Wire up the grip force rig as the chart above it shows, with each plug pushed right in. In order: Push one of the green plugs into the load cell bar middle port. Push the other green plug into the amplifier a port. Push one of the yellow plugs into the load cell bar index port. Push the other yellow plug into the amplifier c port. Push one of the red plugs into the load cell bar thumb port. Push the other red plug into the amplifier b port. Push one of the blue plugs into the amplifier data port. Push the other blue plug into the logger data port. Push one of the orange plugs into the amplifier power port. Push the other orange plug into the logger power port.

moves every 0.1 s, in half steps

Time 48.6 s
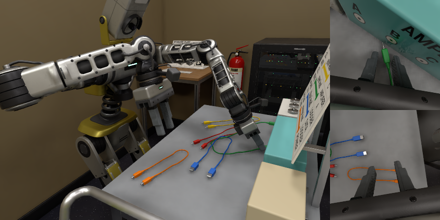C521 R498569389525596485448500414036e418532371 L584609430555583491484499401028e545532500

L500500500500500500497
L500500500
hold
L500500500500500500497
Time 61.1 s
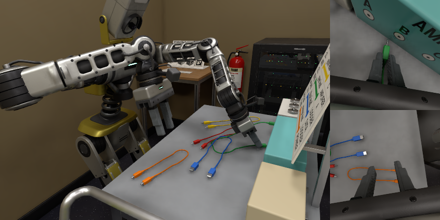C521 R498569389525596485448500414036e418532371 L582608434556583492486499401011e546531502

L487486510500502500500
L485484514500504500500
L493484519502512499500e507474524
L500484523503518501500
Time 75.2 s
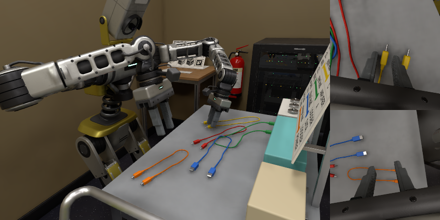C521 R498569389525596485448500414036e418532371 L546608476472596493475500597028e556533549

L500504500
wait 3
L503500501
L503502501
L503504501
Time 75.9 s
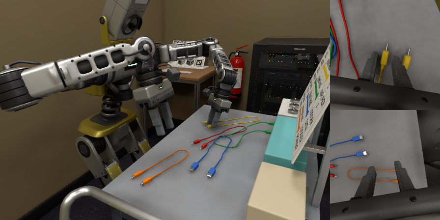C521 R498569389525596485448500414036e418532371 L547608476472596492475500597028e556533549

L503506501
L502506499
L500506500e500496493
hold
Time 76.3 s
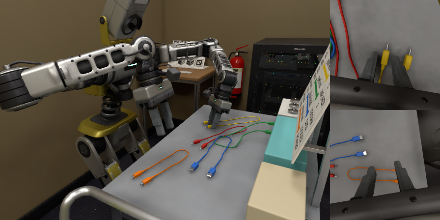C521 R498569389525596485448500414036e418532371 L547610476472596493475500597028e556534549

hold
L500500500
hold
L500500500500500500472
hold
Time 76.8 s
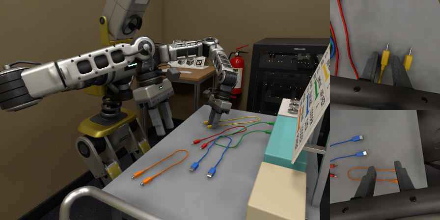C521 R498569389525596485448500414036e418532371 L547610476472596492475500597013e556533548

hold
hold
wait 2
L500490500
L500478500
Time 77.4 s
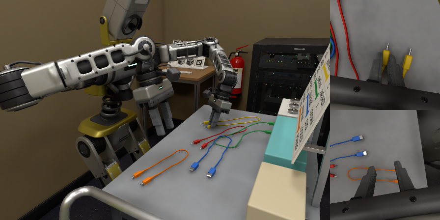C521 R498569389525596485448500414036e419532371 L547609476472596493475500597011e556533549

L500466500500498500500
L502460499500496500500
L507464500500486500500
L514472501501474502500
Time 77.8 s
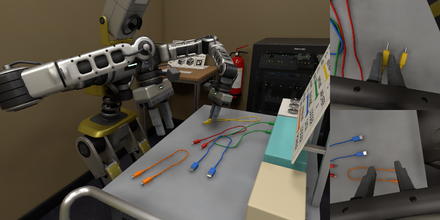C521 R498569389525596485448500414036e418532371 L548601476472596491470500595011e555530551

L518482499501470502500
L518492499500468500500e497490514
L519496500500468500500
L519494500500468500500
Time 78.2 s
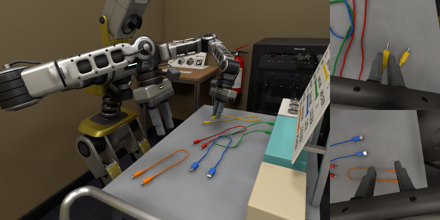C521 R498569389525596485448500414036e418532371 L551599476474596486451500587011e554528554

L521496499500468500500
L521496499500468500500
L519496500500466500500
L519496500499468498500
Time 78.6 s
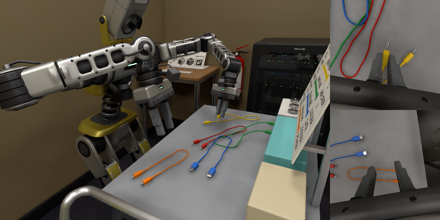C521 R498569389525596485448500414036e418532371 L556598476479596479428500570011e554528557

L519496500500468500500e496488509
L520496502500468500500
L519496500500468500500
L518496499500468500500
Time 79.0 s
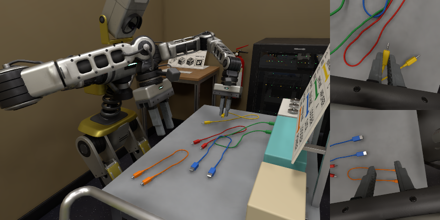C521 R498569389525596485448500414036e418532371 L560597476485596475414500551011e553526559

L519494500502468499500
L519494500500468500500
L520496502500468500500
L518498503500468500500
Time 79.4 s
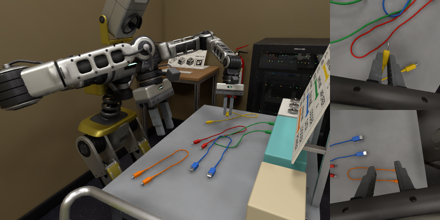C521 R498569389525596485448500414036e418532371 L564596476491596472404500528011e552525560

L518496503500468500500e497488502
L520496502500468500500
L520496502500468500500
L522498501500468500500
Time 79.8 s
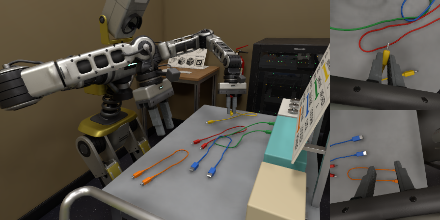C521 R498569389525596485448500414036e418532371 L568595477498596471400499504011e552524561

L527500502500468500500
L533502504500468500500
L536504506500468500500
L537506508502468499500
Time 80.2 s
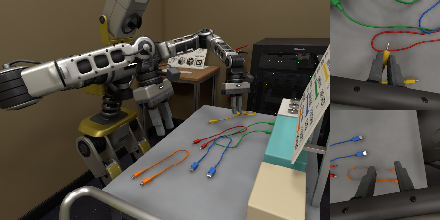C521 R498569389525596485448500414036e418532371 L575595478505596471402499479011e552523560

L539506507502468499500e501492490
L541506506499468498500
L541504506499468498500
L539506507500468500500
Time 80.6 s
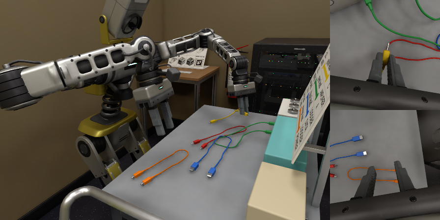C521 R498569389525596485448500414036e418532371 L584597479513596474410500456011e552523558

L538504509500466500500
L538506509500466500500e504514495
L538506509500468500500
L540508508500468500500
